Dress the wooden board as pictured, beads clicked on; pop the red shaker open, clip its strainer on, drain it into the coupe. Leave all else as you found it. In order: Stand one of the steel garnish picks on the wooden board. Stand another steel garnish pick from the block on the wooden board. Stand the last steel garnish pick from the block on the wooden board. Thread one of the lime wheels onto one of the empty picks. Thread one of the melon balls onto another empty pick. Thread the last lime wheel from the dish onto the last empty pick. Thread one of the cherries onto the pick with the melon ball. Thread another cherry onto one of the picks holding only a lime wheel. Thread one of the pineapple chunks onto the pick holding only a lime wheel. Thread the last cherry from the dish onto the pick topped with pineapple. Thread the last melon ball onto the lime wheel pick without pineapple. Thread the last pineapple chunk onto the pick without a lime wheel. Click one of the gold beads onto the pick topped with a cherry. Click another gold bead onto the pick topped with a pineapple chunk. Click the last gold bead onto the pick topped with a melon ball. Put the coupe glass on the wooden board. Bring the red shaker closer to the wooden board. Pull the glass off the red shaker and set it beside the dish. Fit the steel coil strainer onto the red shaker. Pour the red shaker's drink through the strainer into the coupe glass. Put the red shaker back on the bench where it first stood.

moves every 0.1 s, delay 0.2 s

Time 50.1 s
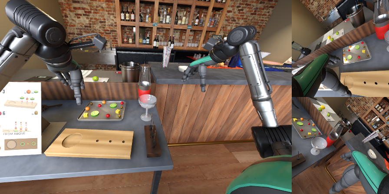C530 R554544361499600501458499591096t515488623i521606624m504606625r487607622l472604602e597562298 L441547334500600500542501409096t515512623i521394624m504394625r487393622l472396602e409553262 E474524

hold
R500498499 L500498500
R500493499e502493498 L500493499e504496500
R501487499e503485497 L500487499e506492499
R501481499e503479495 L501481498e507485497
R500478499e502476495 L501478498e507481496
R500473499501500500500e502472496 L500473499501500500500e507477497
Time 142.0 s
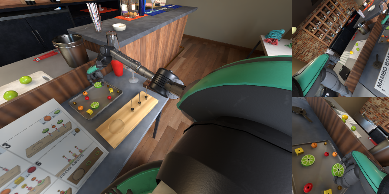C547 R428604374500600493400501504026t515519624i515575625m506545563r490543556l478542551e520566330 L368513215469593519541531414096t515512623i521394624m504394625r487393622l472396602e429522126 E457546

R542478470499495499500
R542478470499495500500
R542479470499495500500
R542479470499495499500
R542479470499495499500
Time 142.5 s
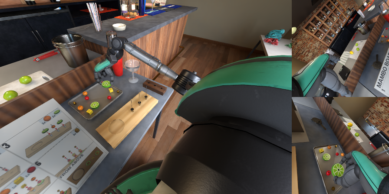C547 R448591359500600494400500495026t515519624i515575625m506545563r490543556l478542551e545568331 L368513215468593519541531414096t515512623i521394624m504394625r487393622l472396602e429522126 E457546

R542479470498495499500
R542480471498495499500
R539484473499495499500
R535490475499495499500
R527502481499496500500
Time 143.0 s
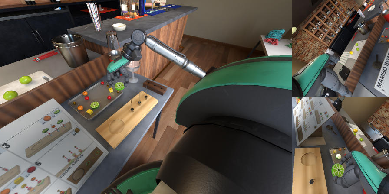C547 R471581343501600494401501487026t515519624i515575625m506545563r490543556l478542551e569561327 L368513215469593519541531414096t515512623i521394624m504394625r487393622l472396602e429522126 E457546

R518513487499497500500e525479488
R509519493e514490492
R504518497
R501511499
hold
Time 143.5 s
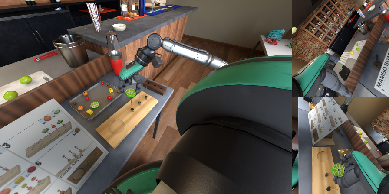C547 R483583334502600494402501481026t515519624i515575625m506545563r490543556l478542551e584550321 L367513215468593519541531414096t515512623i521394624m504394625r487393622l472396602e429522126 E457546

hold
hold
R498505500
R497509500
R497509500
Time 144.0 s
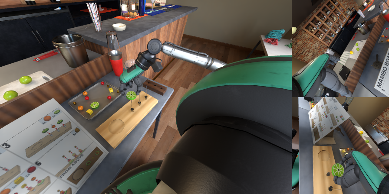C547 R483586334502600494402501481026t515519624i515575625m506545563r490543556l478542551e585551321 L368513215468593519541531414096t515512623i521394624m504394625r487393622l472396602e429522126 E457546

R499508500
R500507500
R500506500
R500503500
hold
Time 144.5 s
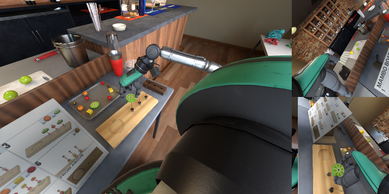C547 R482591333502600493402501481026t515519624i515575625m506545563r490543556l478542551e584553320 L368513215468593519541531414096t515512623i521394624m504394625r487393622l472396602e429522126 E457546

hold
R500509500
R500518500
R501526500
R501529500
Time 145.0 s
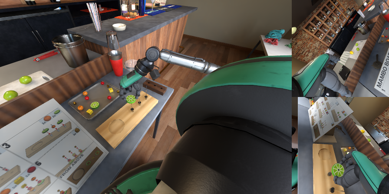C547 R482594333502600493402501481026t515519624i515575625m506545563r490543556l478542551e584553320 L368513215468593519541531414096t515512623i521394624m504394625r487393622l472396602e429522126 E457546

R500530500
R500527500
R500521500
R500515499
R500508500
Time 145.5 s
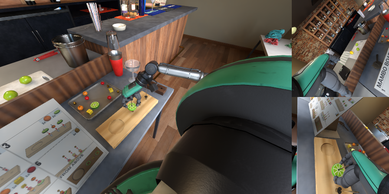C547 R483609333502600493402501481026t515519624i515575625m506545563r490543556l478542551e584560317 L368513215468593519541531414096t515512623i521394624m504394625r487393622l472396602e429522126 E457546

hold
hold
Rt501508499i501493500
Rt500503500i500498500
Rt500499500i500501500
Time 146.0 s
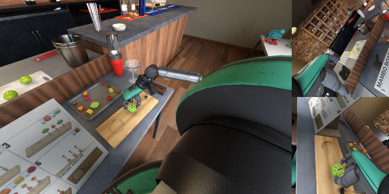C547 R482611334502600494402501481026t515519624i515575625m506545563r490543556l478542551e584560317 L368513215468593519541531414096t515512623i521394624m504394625r487393622l472396602e429522126 E457546

Rt500499500
Rt500498500i500502500
Rt500498500i500502500
Rt500493500i500506500m500500502r500499501l500499501
Rt500494500i500505500m500499506r500497503
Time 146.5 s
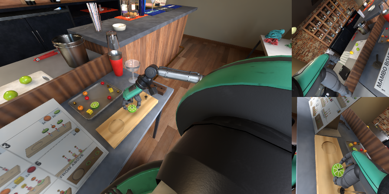C547 R483612333502600494402501481029t515517625i515577625m506545563r490543556l478542551e584560317 L368513215468593519541531414096t515512623i521394624m504394625r487393622l472396602e429522126 E457546

Rt500496500i500503500r500498506l501498505
Rm500500506r500499504l501499504
R500498500m500500506r500500503
R500490500r500500502l500499504
R500479500l500499504
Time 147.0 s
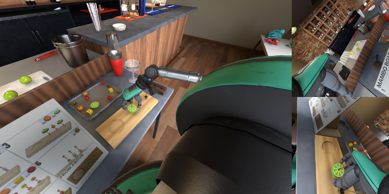C547 R483611333502600493402501481037t515511625i515582625m506544571r490540561l479540555e584560317 L368513215468593519541531414096t515512623i521394624m504394625r487393622l472396602e429522126 E457546

R500465500m500500501r500500502
R499455500r500500502
R499451501500501500500r500500502
R498453500499502500500r500500502
R494463502499505500500
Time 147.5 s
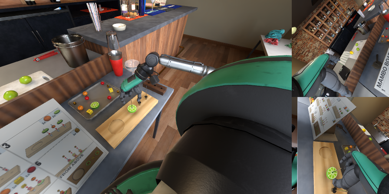C547 R482595334502600494402501481037t515511625i515582625m506543574r490540564l478539559e585555319 L368513215468593519541531414096t515512623i521394624m504394625r487393622l472396602e429522126 E457546

R491475505499509501500
R487486506498511501500
R484492507498511501500
R479497510498514502500
R475501512498517502500
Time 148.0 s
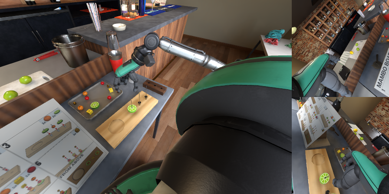C547 R478580335500600491400499495037t515511625i515582625m506543574r490540566l478539559e582552323 L368513215468593519541531414096t515512623i521394624m504394625r487393622l472396602e429522126 E457546

R472504512498518502500
R471506513498518503500
R472508513498518503500
R472508513498519502500
R472507512499519502500
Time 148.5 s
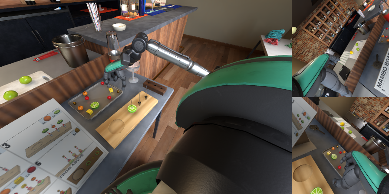C547 R464582342493599488403496525037t515511625i515582625m506544574r490540566l478539559e571561327 L368513215468593519541531414096t515512623i521394624m504394625r487393622l472396602e429522126 E457546

R472507512499519503500
R473507512498519503500
R473507513498519502500
R473508512498519502500
R473508512498519502500
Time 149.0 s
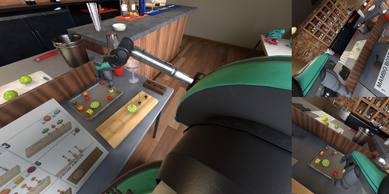C547 R447585349484598487420495560037t515511625i515582625m506544574r490540566l478539559e553570329 L368513215468593519541531414096t515512623i521394624m504394625r487393622l472396602e429522126 E457546

R473508512499519502500
R473507512499519502500
R473507511498519502500
R472508511498519503500
R472508512498519502500
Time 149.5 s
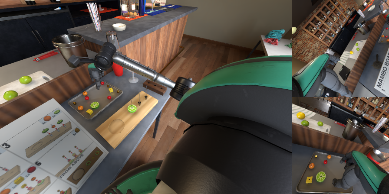C547 R432589356476597490445495583037t515511625i515582625m506544574r490540566l478539559e537575328 L368513215468593519541531414096t515512623i521394624m504394625r487393622l472396602e429522126 E457546

R472508512498519502500
R472508512499519502500
R471510512499519502500
R472512512498518502500
R475515511498517502500
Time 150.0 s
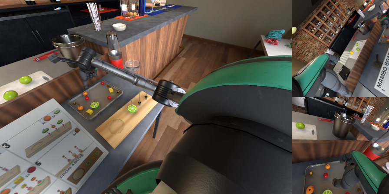C547 R418592362470595495473497596037t515511625i515582625m506544574r490540566l478539559e521576325 L368513215468593519541531414096t515512623i521394624m504394625r487393622l472396602e429522126 E457546

R479519509499516502500
R484524507499514502500
R490524504499510501500
R496521502499506500500
R499512501500503500500
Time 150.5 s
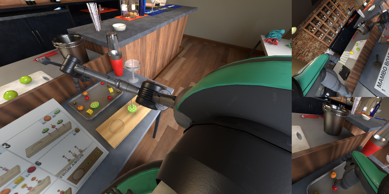C547 R406601367466594500501500600037t515511625i515582625m506544574r490540566l478539559e505573319 L368513215468593519541531414096t515512623i521394624m504394625r487393622l472396602e429522126 E457546

hold
hold
hold
R500508499500502500500t500505500i500495500
R499516498500505500500
R499523498500505500500i500495500
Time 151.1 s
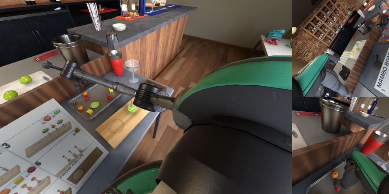C547 R405605367466594501505500600037t515511625i515582625m506544574r490540566l478539559e502574317 L368513215468593519541531414096t515512623i521394624m504394625r487393622l472396602e429522126 E457546

R499525499500504501500t500504500i500495500
R500523500t500504500
R500519499500501500500t500504500i500497500
R500515499i500497500e499500499
R500511500t500507499i501492499m500500498r500500498l501501498
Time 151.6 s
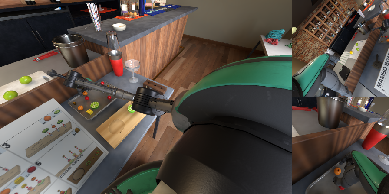C547 R405617367466594503512501599026t515518625i515574625m506544574r490540566l478539559e501576314 L368513215468593519541531414096t515512623i521394624m504394625r487393622l472396602e429522126 E457546

R501506501t500501500i500499500m500500501r499500500l501500500
Rt499500500i500502500m500500501r500500501
hold
Ri499504500
Ri499504501
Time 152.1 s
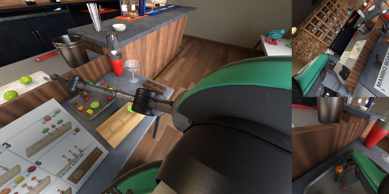C547 R404620367465594504512500599020t516522624i516570625m507543574r490540566l479539559e500576314 L367513215468593519541531414096t515512623i521394624m504394625r487393622l472396602e429522126 E457546

R501503501t498497500i499505501
R501500501
R501498501i499505501
R501497501
Rt501501500
Ri500498499
hold
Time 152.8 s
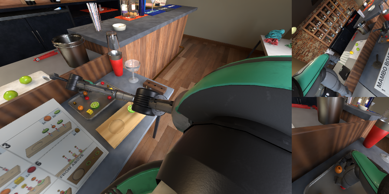C547 R405620367466594504512501599025t514520624i515576626m507543574r490540566l479539559e501576314 L368513215468593519541531414096t515512623i521394624m504394625r487393622l472396602e429522126 E457546

R500499500
Ri500499500
hold
Rt500504500i500496500
Ri500496500
Rt500504500i500496500
Rt500503500i500496500
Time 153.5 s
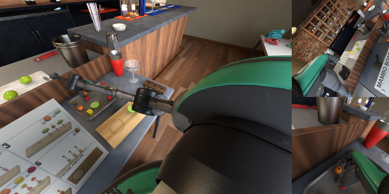C547 R405619367466594504512501599020t515522624i515572625m507543574r490540566l479539559e501576314 L368513215468593519541531414096t515512623i521394624m504394625r487393622l472396602e429522126 E457546

Rt500503500i500496500
Rt500503500i500496500
Rt500504500i500496500
Ri500495500
Rt500501500i500498500
Rt500504499i501496499m500500497r500500497l500501498
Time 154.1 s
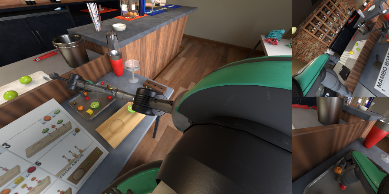C547 R405619367466594504512501599012t515527624i515566626m507543574r490540566l479539559e501576314 L368513215468593519541531414096t515512623i521394624m504394625r487393622l472396602e429522126 E457546

Rl500500497
Rt500507499i501493499m500500497r500500497
Rm500500497r500500497l500500498
R500495500m500500497l500501498
R500486500m500500497r500501498
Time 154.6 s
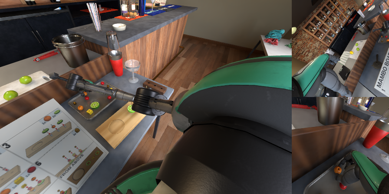C547 R405619367466594504512501599011t515528625i515565626m507544571r491540563l479539556e501576314 L368513215468593519541531414096t515512623i521394624m504394625r487393622l472396602e429522126 E457546

R501480500500498500500m500500497r499501498l500501498
R504481499500496500500
R509485499500493500500
R515490498501491501500
R524493497501488501500
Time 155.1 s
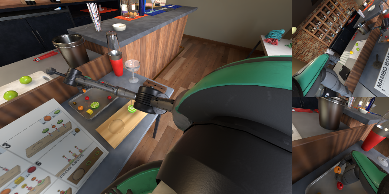C547 R406612367466594502508500600011t515528625i515565626m507544567r490541560l478540554e502576315 L368513215468593519541531414096t515512623i521394624m504394625r487393622l472396602e429522126 E457546

R535495494502484501500
R540495493502481501500t501507498i501493498r500501499e558509513
R541496493502480501500e558503512
R536495494502481501500m500501499e552498510
R530495496501481500500l501500499
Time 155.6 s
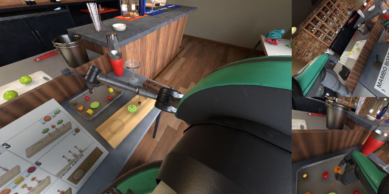C547 R422609363465593496481497598011t515528625i515564626m507544567r490541559l478540554e524582321 L367513215469593519541531414096t515512623i521394624m504394625r487393622l472396602e429522126 E457546

R525495498500480500500
R522494499500480500500
R520494500501480500500
R517494501500480500500
R515494501500480500500
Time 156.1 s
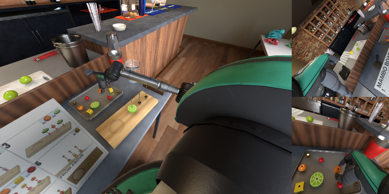C547 R438606361468594486445494583011t515528624i515564626m507545566r490542559l479540553e549577325 L368513215468593519541531414096t515512623i521394624m504394625r487393622l472396602e429522126 E457546

R514493501500481500500
R513493502500481500500
R512493502500480500500
R511494502500480500500
R511494501500481499500
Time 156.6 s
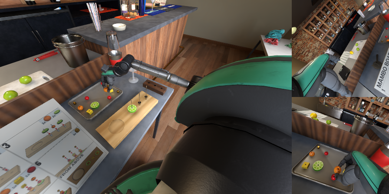C547 R445603361475594477421494561011t515528624i515564626m507545566r490542559l479540553e555571327 L368513215468593519541531414096t515512623i521394624m504394625r487393622l472396602e429522126 E457546

R511493501500481499500
R510493501500480500500
R510493501500480500500
R510493501500481500500
R510493501500481499500
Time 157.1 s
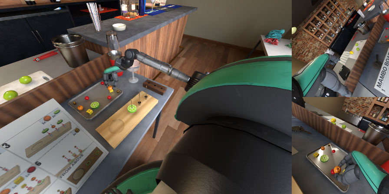C547 R451600361485594471405494529011t515528624i515564626m507545566r490542559l479540553e555568329 L368513215468593519541531414096t515512623i521394624m504394625r487393622l472396602e429522126 E457546

R510494501500480499500
R510493500500480499500
R511493500500481499500
R512493499500481500500
R513492498500481500500
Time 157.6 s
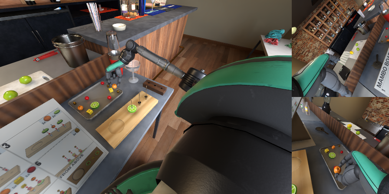C547 R458596362499595468401495491011t515528624i515564626m507545566r490542559l479540553e548566332 L368513215468593519541531414096t515512623i521394624m504394625r487393622l472396602e429522126 E457546

R514491497500481499500
R515491496500480499500
R517491495501480499500
R520490493501481499500
R526487488500481498500
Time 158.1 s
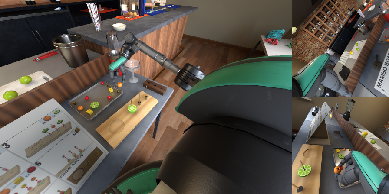C547 R465592360509595470409496459011t515528624i515564626m507545566r490542559l479540553e544563334 L368513215468593519541531414096t515512623i521394624m504394625r487393622l472396602e429522126 E457546

R534484482500482497500e519490502
R540484477500484497500e532485501
R541486474499487497500t502507499r500500499e537485498
R535490476499489497500
R525496483499491498500
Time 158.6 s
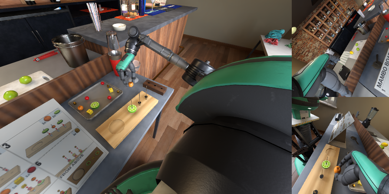C547 R482585352521595477427500432011t515528624i515564626m507545566r490542559l479540553e551558335 L367513215469593519541531414096t515512623i521394624m504394625r487393622l472396602e429522126 E457546

R515502490499493498500e512494498
R507508494499495499500e506494500
R502508498499497499500e502497500
R501504499
hold
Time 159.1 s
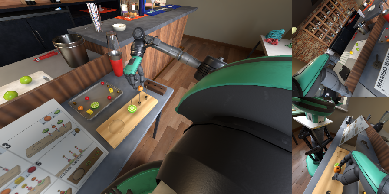C547 R492586345527594479437501422011t517528625i515564626m507545566r490542558l479540553e562554333 L367513215468593519541531414096t515512623i521394624m504394625r487393622l472396602e429522126 E457546

R500500500
hold
R499502501
R496505502
R495507502
R497507502
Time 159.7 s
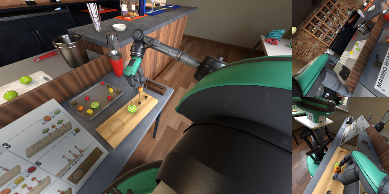C547 R492587345527594479437501422011t517528625i515564626m507545566r490542558l479540553e561554334 L367513215468593519541531414096t515512623i521394624m504394625r487393622l472396602e429522126 E457546

R499507501t499507498
R500507500
R500505500
hold
hold
